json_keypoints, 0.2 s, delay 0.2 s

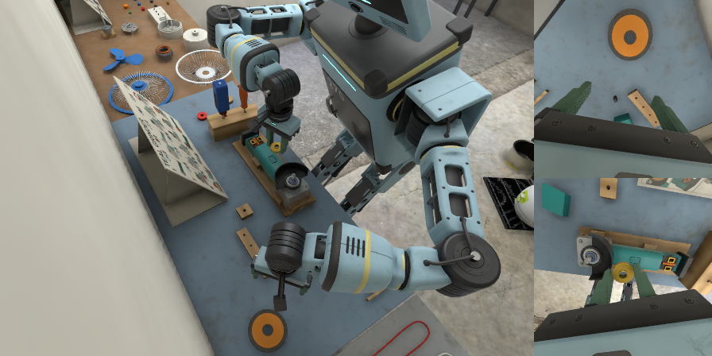R 348 37 180, 0 0 -100, 50 -86 0, 36. L 492 384 110, 0 -1 -100, 74 -67 0, 106. Base. Camera 633 588 861, -25 -54 -81, -92 39 3
{"right": {"points": [348.2, 37.7, 300.0, 333.6, 61.6, 180.0, 362.0, 13.0, 180.0]}, "left": {"points": [492.2, 384.2, 230.0, 538.8, 341.3, 110.1, 445.1, 425.7, 109.8]}, "base": [0.0, 0.0, 0.000]}

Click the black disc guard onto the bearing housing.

{"right": {"points": [329.9, 90.2, 283.0, 317.8, 110.3, 163.1, 341.2, 70.2, 163.0]}, "left": {"points": [543.1, 446.1, 194.9, 597.9, 410.6, 75.1, 488.6, 481.0, 74.8]}}
